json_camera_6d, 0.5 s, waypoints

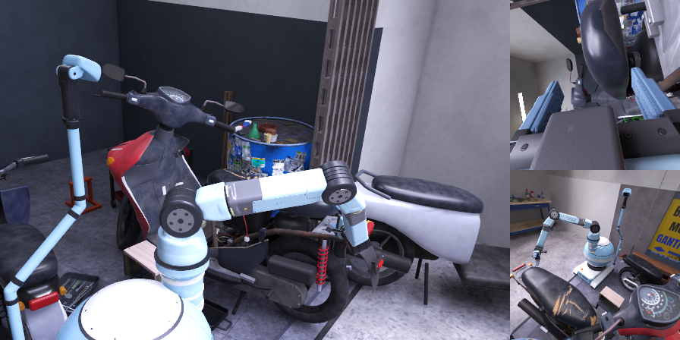R 354 202 1930, -26 -39 88, -7 92 39, 94. Camera 1674, 7 -92 -39
{"arm": {"position": [0.354, 0.202, 1.930], "rotation": [0.962, -0.041, 0.269, -0.070, 0.918, 0.391], "gripper": 0.094}}

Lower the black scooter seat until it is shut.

{"arm": {"position": [0.359, 0.198, 1.911], "rotation": [0.962, -0.043, 0.271, -0.070, 0.917, 0.392], "gripper": 0.094}}
